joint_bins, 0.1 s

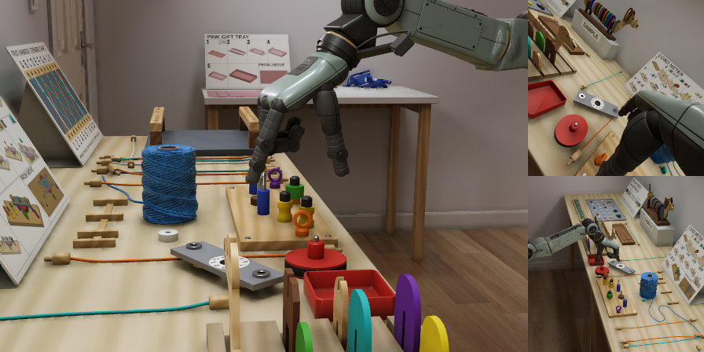R joints -28 5 101 0 -68 1, 540 269 120, 0 0 -100, 88 47 0, 82, tips 19 -13 147, 20 124 149, 7 53 90, -13 48 80. Torso joints 784. Camera 514 1228 318, 7 -97 -21, -100 -8 1

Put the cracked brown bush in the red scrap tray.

131 128 128 131 128 123 155 128 131 128 128 125 128 128 128 128 128 128 128 128
